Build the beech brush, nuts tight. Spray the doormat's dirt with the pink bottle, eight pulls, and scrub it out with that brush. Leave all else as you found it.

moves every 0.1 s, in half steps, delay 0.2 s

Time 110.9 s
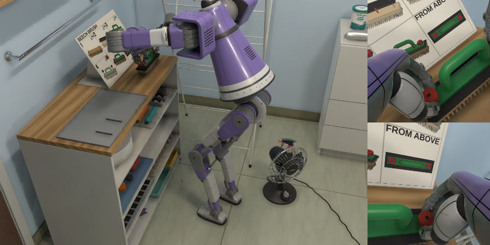C536 R449752776486598489441501580020t513530624i524565625m507563624r490540561e541735769 L436752737510599513579500438019t516470624i523435625m506435624r490460559e423680652

hold
Rr500501498 Lt499490498i500505499m500503499r500499499
Lt499493498i500504499m500502499r500499499
R500500500500500500500t502506499i499496499m500498499r500500499 L499500502500500500500t499496499i500502499m500501499
R500500500500502500500t500499500i500499500m500499500r500499501 L499500502500502500500t500500499i499500500m500501500r500501501
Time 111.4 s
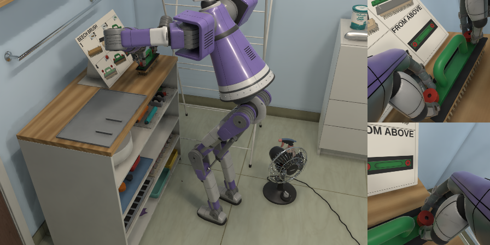C536 R449752776484598494465500594020t514530624i524565625m507563624r490542557e533738762 L436752738514598511559500420020t516470624i524435625m506435625r490458557e422675646

Ri500501500m500501500 Lt500501500i499499500m500499500r500501501
R500500500500500500500t500499500i500502500m500502500 L500500500500500500500t500501500i500498500m500498500
R501500498500476500500t500498500i500503500m500503500 L503500497498476499500t500501500i500497500m500497500
R503500499500436500500t500497500i500503500m500503500 L506500496498436499500t500502500i500497500m500497500e503528529
R502500501500408500500t501495500i500505500m500507500r500500503 L508500497500408500500t500505500i500495500m500496500r500501503
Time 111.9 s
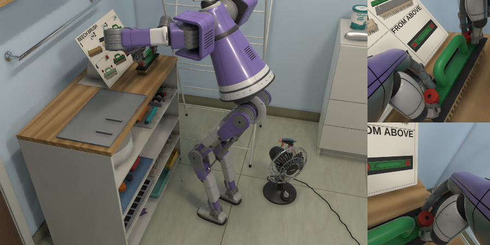C536 R449752776484599493460500592024t513527624i524567625m507565624r490541558e534737763 L436752737514598511564500423024t516472624i523433625m506433625r490459557e422676646

R501500503498398499500t501495500r500499506 L506500501501398503500t499505500m500496500r500501506e513538580
R498500504498396499500m500504501 L506500502499396502500t499504500
R498498504497396501500r500500505 L503500503499396502500r500500505e528538597
R497500503497396501500r500500503 L503502503499396502500r500500503
R492498503497398501500 L499500502499398502500e539540582
